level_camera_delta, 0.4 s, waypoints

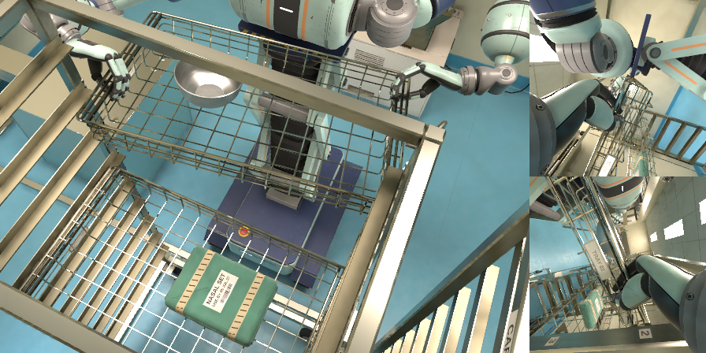R -334 818 682, 23 72 -66, 96 -28 3, 2, tips 16 39 123, 21 59 122, 5 53 125, -12 56 120. L 315 870 716, -75 56 -34, 65 52 -56, 0, tips 16 -46 122, 21 -63 122, 4 -58 127, -12 -63 121. Camera 2044, 0 87 50, 100 0 0

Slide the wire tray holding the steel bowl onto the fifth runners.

R502501499499498498499t502539477i500497500m501480486r501495498 L501500500500498500501t500472484i500503499m501527481r501506498
